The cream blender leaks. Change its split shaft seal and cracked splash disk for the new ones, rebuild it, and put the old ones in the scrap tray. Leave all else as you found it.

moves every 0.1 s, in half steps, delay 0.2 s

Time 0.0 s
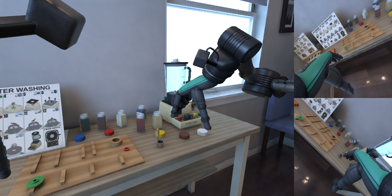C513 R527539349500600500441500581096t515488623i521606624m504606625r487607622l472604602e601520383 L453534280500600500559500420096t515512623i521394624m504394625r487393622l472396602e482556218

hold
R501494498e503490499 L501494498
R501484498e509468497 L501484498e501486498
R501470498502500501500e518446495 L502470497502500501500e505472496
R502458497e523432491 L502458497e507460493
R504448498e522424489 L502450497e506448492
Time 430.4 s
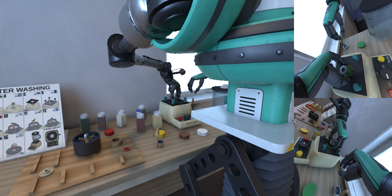C513 R573546486474596502404474506010t515535624i521559625m504560625r488560622l473562609e633452429 L539554466499600499446499416040t515480624i523426625m506426625r490460566l478461560e475488381

L501500498500432500500e519496511
L501500498500432500500e527502514
L503500499500434500500e536508515
L502498501500434500500e542508517
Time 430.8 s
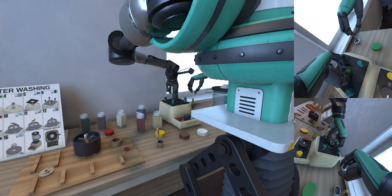C513 R573546486474596502404474506010t515535624i521559625m504560625r488560622l473562609e633452429 L539553466500600499490499401040t515480624i524426625m506426625r490460566l478461560e478487383

L500500500499434502500e549508517
L501502498499434502500e555510519
L501498498502434501500e561518513
L501500498502432501500e566526509
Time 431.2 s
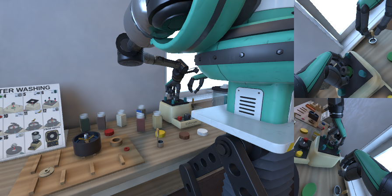C513 R573546486474596502404474506010t515535624i521559625m504560625r488560622l473562609e633452429 L539554466500600500535500406040t515480624i524426625m506426625r490460566l478461560e487489386

L501500498499434502500
L501504498497438501500
L501500498499448502500
L501500498500462500500
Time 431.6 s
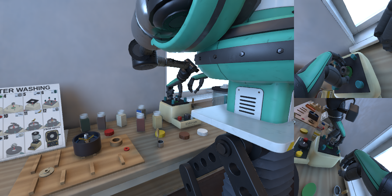C513 R573546486474596502404474506010t515535624i521559625m504560625r488560622l473562609e633452429 L539553467500600500576500435040t515480624i524426625m506426625r490460566l478461560e500492388

L501500498500478500500
L498500499500490500500
hold
hold
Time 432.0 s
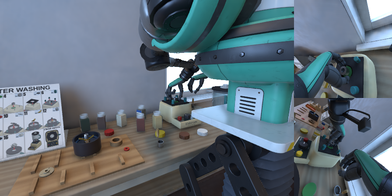C513 R573546486474596502404474506010t515535624i521559625m504560625r488560622l473562609e633452429 L539554466500600500587500451040t515480624i523426625m506426625r490460566l478461560e507493388

hold
Lt500496500i500504500m500505500
hold
Lt500496500i500504500m500505500
Lt500497500i500504500m500505500
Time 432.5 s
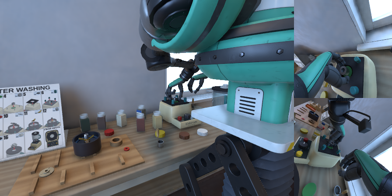C513 R573546486474596502404474506010t515535624i521559625m504560625r488560622l473562609e633452429 L539554466500600500587500451035t515478624i524428625m506428625r490460566l478461560e507493388

Lt500497500m500505500
Lt500497500i500504500m500505500
Lt500502500i500503500m500505500
Li500503500m500500499
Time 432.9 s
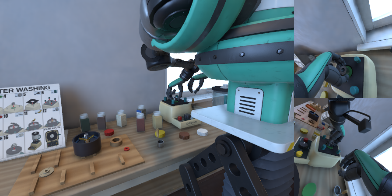C513 R573546486474596502404474506010t515535624i521559625m504560625r488560622l473562609e633452429 L539554466500600500587500451026t515475624i523433625m506435626r490460566l478461560e507493388

L500500500500504500500i500504500m500499499
L503498499500510500500
L503498499500522500500t500494499i500501499m500503499l501500499
L503500499500538500500t501486497i499505498m500508498r500500497l501500497
L500500500500548500500t502478494i498509497m500511496
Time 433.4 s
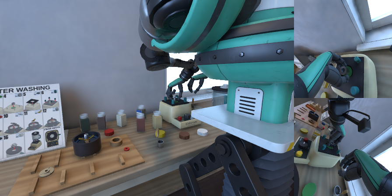C513 R573546486474596502404474506010t515535624i521559625m504560625r488560622l473562609e633452429 L539553467499600500585500447027t515477624i524436625m506434625r490460566l478461560e504493388

L500498500500554500500t501483496m500510497r500500497l501500497
L500500500498554499500t500483496r500500497l501500497e441492491
L500500500498556499500t500482495r500500497e444490490
L500500500500556500500m499510496r500500497l500500498e447492488
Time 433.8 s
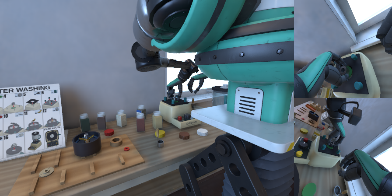C513 R573546486474596502404474506010t515535624i521559625m504560625r488560622l473562609e633452429 L539554466499600500562501422023t516474624i523436625m506436625r490460563l479461556e493493386

L498500499500556500500t500480494i499509497r500500497l500500498e450494485
L498500499499554497500t500479494m500511496l500499498e454494485
L498500499499554497500i499510497r500499498l500499498
L498500499500554500500
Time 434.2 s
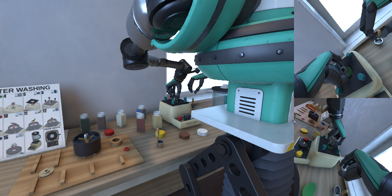C513 R573546486474596502404474506010t515535624i521559625m504560625r488560622l473562609e633452429 L539554466499600500528500404022t516474624i523436625m506437625r490460559l479461553e483491384

L500500500500554500500
L500500500498554499500m499511495r500499499l500499499
L498500499498556499500
L498500499500556500500e483490493
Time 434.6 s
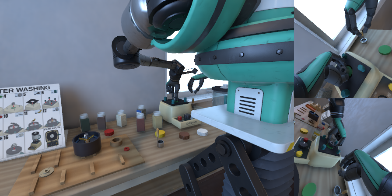C513 R573546486474596502404474506010t515535624i521559625m504560625r488560622l473562609e633452429 L539554466499600500490500401022t516474624i523436625m507436625r490459557l479460552e477490381

L498500499501554498500i499509497r499499499l500499500
L498500499498554499500
L498500499498556499500
L498500499498556499500t499480493r500499499
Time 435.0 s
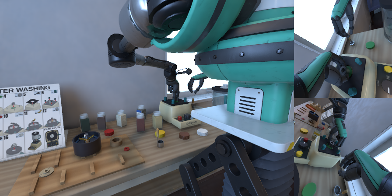C513 R573546486474596502404474506010t515535624i521559625m504560625r488560622l473562609e633452429 L539554466499600500453500412022t516473624i524436625m506437625r490458556l478458551e475489380

L498502499498556499500
L498502499500554500500
L497500501500554500500
L497500501500554500500
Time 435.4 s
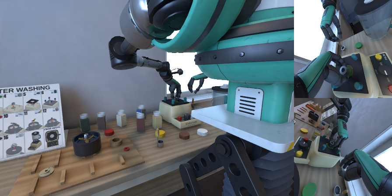C513 R573546486474596502404474506010t515535624i521559625m504560625r488560622l473562609e633452429 L539554466499600500423499436022t516473624i524436625m506436625r490457556l478458551e479492381

L497502501497554501500
L497502501497546501500t498481494
L498500499499532502500
L498500499500518500500
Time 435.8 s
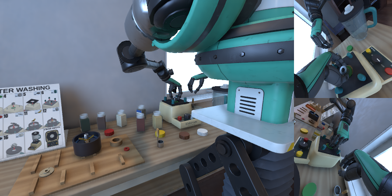C513 R573546486474596502404474506010t515535624i521559625m504560625r488560622l473562609e633452429 L539554466500600500405500468022t516473624i524436625m506436625r490457556l478458551e488493385

hold
L497500501499502502500
hold
hold
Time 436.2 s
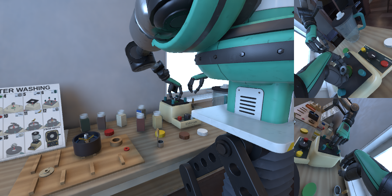C513 R573546486474596502404474506010t515535624i521559625m504560625r488560622l473562609e633452429 L538554466500600500402500479022t516473624i524436625m506436625r490457556l478458551e491493386

hold
Lt499490498i499505499m500506498
Lt499500500i500501500m500501500
Lt500501500i500499500m500499500
Lt500501500i500498500m500499500
L498502499t500502500i500498500m500498500
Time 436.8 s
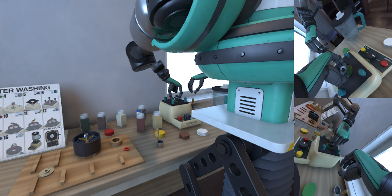C513 R573546486474596502404474506010t515535624i521559625m504560625r488560622l473562609e633452429 L538554466499600500402499480025t516475624i524434625m506434625r490457556l478458551e492492386

Lt500503500i500498500m500498500
Lt499506500i500493500m500491500r500500503l501502502
Lt499504500r500501504l500501503
Li499495500m500495500r500502507l500502505
Ll500501504
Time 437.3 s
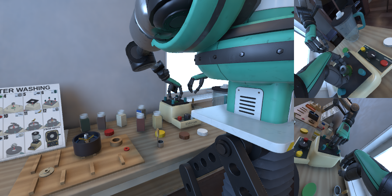C513 R573546486474596502404474506010t515535624i521559625m504560625r488560622l473562609e633452429 L538554466499600499402499479036t516479624i524429625m506428625r490458557l479459552e492492386

L500498500500496500500r500500503
L500498500500488500500r500500502l500500502
L498498499500474500500r500500502e459502489
L498500499500456500500l500500502e442500482
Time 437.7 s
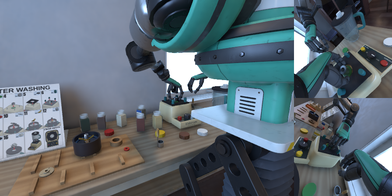C513 R573546486474596502404474506010t515535624i521559625m504560625r488560622l473562609e633452429 L538554466499600499403499477040t515480624i524426625m506425625r490459563l478460557e490493386

L498500499501442498500r500500502l501500502e439496480
L499498497501436498500
L501498498501436498500
L501500498500434500500
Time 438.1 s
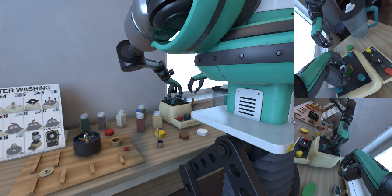C513 R573546486474596502404474506010t515535624i521559625m504560625r488560622l473562609e633452429 L538554466499600499415499448040t515480624i523426625m506425625r490459566l479461559e479492382

L502498501500434500500
L502498501500434500500
L502498501500434500500
L500498500502434501500
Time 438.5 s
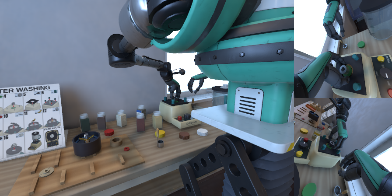C513 R573546486474596502404474506010t515535624i521559625m504560625r488560622l473562609e633452429 L538554466499600499446499416040t515480624i523426625m506425625r490459566l479461560e475488381

L501498498502434501500
L501500498500432500500e527502514
L502500501500432500500e535502517
L502500501500434500500e544504518
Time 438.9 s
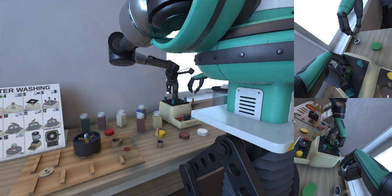C513 R573546486474596502404474506010t515535624i521559625m504560625r488560622l473562609e633452429 L539554466500600500489500401040t515480624i523426625m506425625r490459566l479460560e478488382

L503500499500434500500e549508517
L501498498499434502500e556508517
L501502498499434502500e561520513
L500500500499434502500e568526510
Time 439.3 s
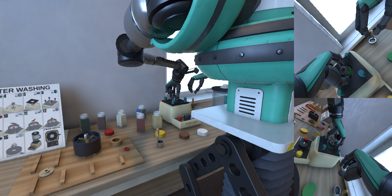C513 R573546486474596502404474506010t515535624i521559625m504560625r488560622l473562609e633452429 L539554466500600500535500406040t515480624i523426625m506425625r490459566l479461560e487489386

L501500498499434502500
L501500498499436502500
L501500498500446500500
L501500498500462500500
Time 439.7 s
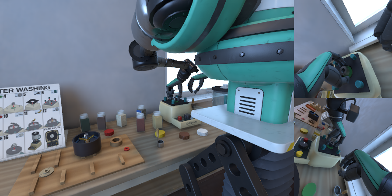C513 R573546486474596502404474506010t515535624i521559625m504560625r488560622l473562609e633452429 L539554466500600500573500431040t515480624i523426625m506425625r490459566l479460560e500493388

L498500499499478502500e528490505
Le514490505
hold
L503498499500500500500
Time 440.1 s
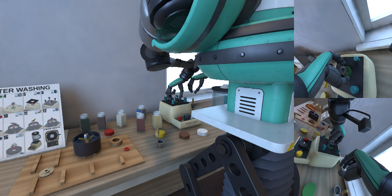C513 R573546486474596502404474506010t515535624i521559625m504560625r488560622l473562609e633452429 L539554466500600499587500451040t515480624i523426625m506425625r490459566l479460560e507492389

hold
L501500498t500498501i500502501m500503500
Lt500496501i500504501m500505500
Lt500496500i500505500m500505500
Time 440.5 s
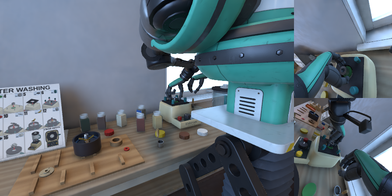C513 R573546486474596502404474506010t515535624i521559625m504560625r488560622l473562609e633452429 L539554467499600499587500451040t515480624i523426625m506425625r490459566l479460560e507492389

Lt500495500i500508500m500505500
Lt500495500i500507500m500505500
Lt500496500i500507500m500505500
Lt500501500i500503500m500505500
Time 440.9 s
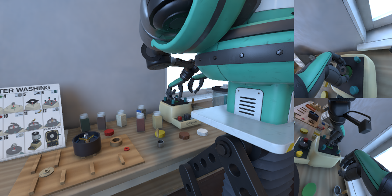C513 R573546486474596502404474506010t515535624i521559625m504560625r488560622l473562609e633452429 L539554466499600499587500451028t515476625i524433626m506432626r490459566l479460560e507492389

Lt500495499i500505499m500502499
Lt501485496i499508497m500505497r500500498l500500498
Lt502477493i498512496m500508496r500500497
L500498500500502500500t502475492i498513496m500510496r500500497l500500497
L500498500500508500500r500500497
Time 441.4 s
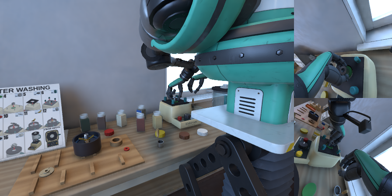C513 R573546486474596502404474506010t515535624i521559625m504560625r488560622l473562609e633452429 L539554466499600499587500451023t515474624i524436626m506435625r490459565l479460558e507492389

L500498500500516500500r500500497l501500498
L500498500500530500500t502477493r500500497l501499498
L498496499500542500500
L498498499501552498500r500500497l500500498
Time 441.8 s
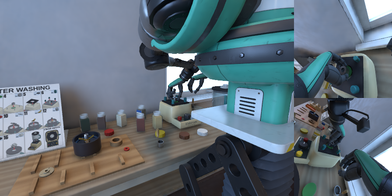C513 R573546486474596502404474506010t515535624i521559625m504560625r488560622l473562609e633452429 L539554466499600499581500442022t515473624i524437626m506435625r490459561l479460555e503492388

L500498500501554498500e438492491
L500498500500556500500r500499497l500500498
L500498500500556500500
L500500500498556499500
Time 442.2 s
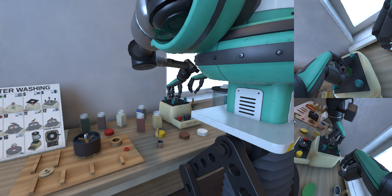C513 R573546486474596502404474506010t515535624i521559625m504560625r488560622l473562609e633452429 L539554466499600500555500416022t516473624i524437626m507436625r490459558l479460553e492491387

L498500499498554499500r499499499l500499499
L498498499500554500500
L498498499501554498500e460490487
L498498499499556497500e465488488
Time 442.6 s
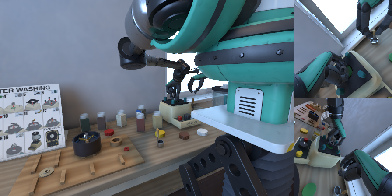C513 R573546486474596502404474506010t515535624i521559625m504560625r488560622l473562609e633452429 L539554466499600500519500402021t516472624i525437626m507436625r490458557l478459552e482491384

L498498499498556499500e471490490
L498498499500554500500e477494491
L498500499500554500500e481494492
L498500499498554499500
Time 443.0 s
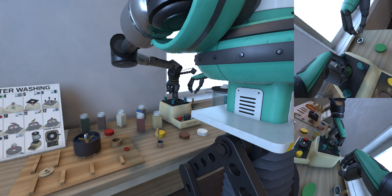C513 R573546486474596502404474506010t515535624i521559625m504560625r488560622l473562609e633452429 L539554466499600500480499402021t516472624i525436626m507436625r490458557l478459552e476489381

L499500502498554499500
L499500502499554497500
L497500501499556497500
L497500501498556499500
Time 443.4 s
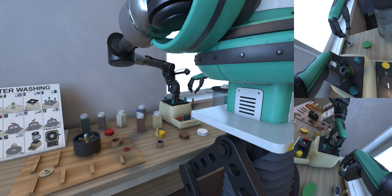C513 R573546486474596502404474506010t515535624i521559625m504560625r488560622l473562609e633452429 L539554466499600500441500419021t516472624i525437626m506436625r490458557l478459552e475489381

L497500501500556500500
L497500501500554500500
L497500501497554501500
L497500501497554501500i497514495r500499499l500499499
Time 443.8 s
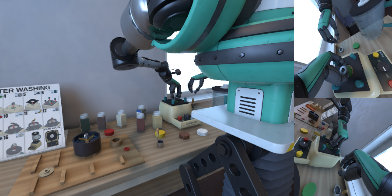C513 R573546486474596502404474506010t515535624i521559625m504560625r488560622l473562609e633452429 L539554466499600500417500444021t517472624i525436626m507436625r490458557l478459552e479492382

L498500499498550499500
L498500499500538500500
L497500501499526502500
hold
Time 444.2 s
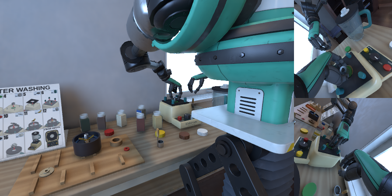C513 R573546486474596502404474506010t515535624i521559625m504560625r488560622l473562609e633452429 L539554466500600500403500474021t517472624i524436626m506436625r490457556l478458551e488493385

L497500501497504501500
hold
Lt499479493
L498500499500500500500
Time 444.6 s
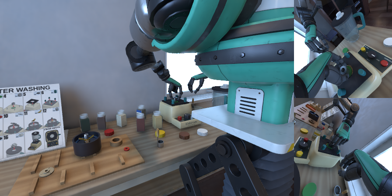C513 R573546486474596502404474506010t515535624i521559625m504560625r488560622l473562609e633452429 L538554466499600500402499480021t517472624i524436626m506436625r490457556l478458551e492492386

hold
hold
L497500501t499484495i498510496m500507497
Lt500494499i499504499m500502499
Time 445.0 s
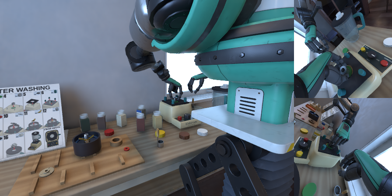C513 R573546486474596502404474506010t515535624i521559625m504560625r488560622l473562609e633452429 L538554466500600500402500480021t517472624i524436626m507436625r490457556l478458551e491492386

Lt500501500i500499500m500499500
Lt500501500i500499500m500499500
Lt500502500i500499500m500499500
Lt500502500i500499500m500498500
Lt499505500i499494500m500495500r500501501l500501501
Lt499507500i499490499m500491500r500501502l501503503
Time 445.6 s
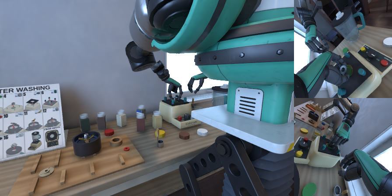C513 R573546486474596502404474506010t515535624i521559625m504560625r488560622l473562609e633452429 L538554466499600500402499480027t517474624i525433626m507433625r490457556l478458551e491492386

Lt499505500i499493499m500494500r500502506l500501503
Lt499503500i500498500r500501504l501501505
L501498498500498500500t499501500i500501500
L501500498500492500500r500500502l500500503
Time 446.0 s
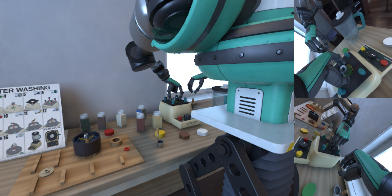C513 R573546486474596502404474506010t515535624i521559625m504560625r488560622l473562609e633452429 L538554466499600500402499480041t516480624i524424625m507425625r490459561l478460555e491492386

L501500498500482500500l500500502
L498500499500464500500r500500502e453498484
L498498499500448500500r500500502
L498498499500438500500r500500502l500500501
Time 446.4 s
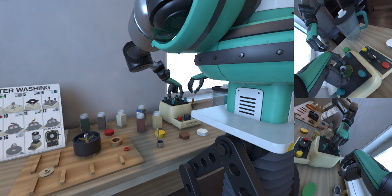C513 R573546486474596502404474506010t515535624i521559625m504560625r488560622l473562609e633452429 L538554466499600499407499463040t515481624i524426625m507425625r490459563l478460558e486493384

L503498499500436500500r500500502
L502498501501434498500r500500502
L502498501503434499500l501501501
L500500500500434500500e486472500
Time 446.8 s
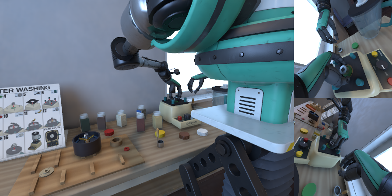C513 R573546486474596502404474506010t515535624i521559625m504560625r488560622l473562609e633452429 L538554466499600499428499430040t515481624i524426625m507425625r490459565l478460559e477490381

L501498498500434500500
L500500500500434500500
L500500500500434500500
L500500500500432500500
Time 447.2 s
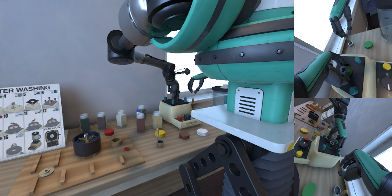C513 R573546486474596502404474506010t515535624i521559625m504560625r488560622l473562609e633452429 L539554466499600499467499406040t515481624i524426625m507425625r490459566l479461560e475486381

L500498500502432501500
L500498500502432501500e537504516
L502498501500434500500e545502519
L503498499499434502500e552504519
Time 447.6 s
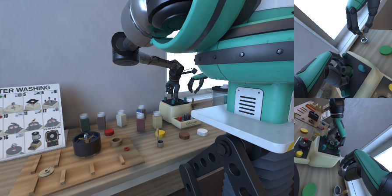C513 R573546486474596502404474506010t515535624i521559625m504560625r488560622l473562609e633452429 L539554466500600500513500401040t515481624i524426625m507425625r490459566l479461560e481488384

L501500498499434502500
L501500498499434502500e564526510
L501500498500434500500
L502502497500436500500
